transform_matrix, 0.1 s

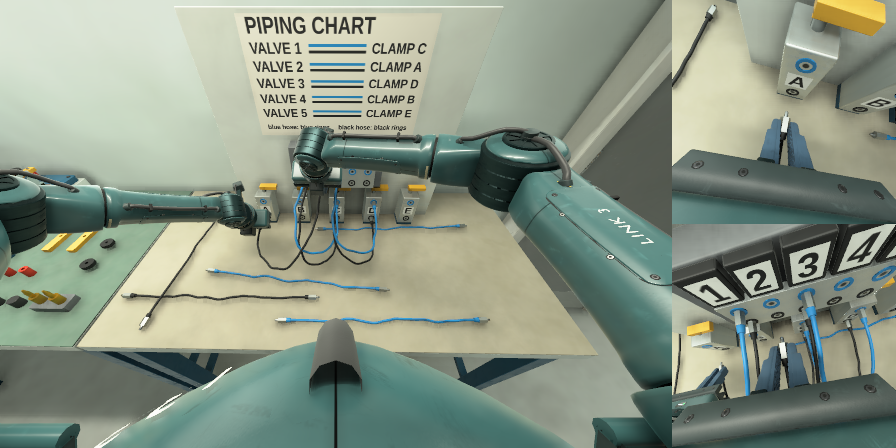R 611 42 205, 56 1 -83, -2 -100 -2, 11. L 613 242 61, 58 1 -82, 1 -100 -1, 11. Base. Head 0 45. Camera 111 0 570, 71 0 -71, 0 -100 0
right matrix: 0.826 -0.025 0.563 0.611 -0.034 -0.999 0.005 0.042 0.562 -0.023 -0.827 0.205; gripper: 0.011
left matrix: 0.818 0.011 0.576 0.613 0.006 -1.000 0.010 0.242 0.576 -0.005 -0.818 0.061; gripper: 0.011
base: 0.000 0.000 0.000
head: -0.001 0.786

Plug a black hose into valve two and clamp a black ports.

right matrix: 0.827 -0.015 0.563 0.622 -0.026 -1.000 0.010 0.042 0.562 -0.023 -0.827 0.189; gripper: 0.000
left matrix: 0.818 0.000 0.575 0.624 -0.005 -1.000 0.007 0.241 0.575 -0.008 -0.818 0.047; gripper: 0.000
head: -0.001 0.784
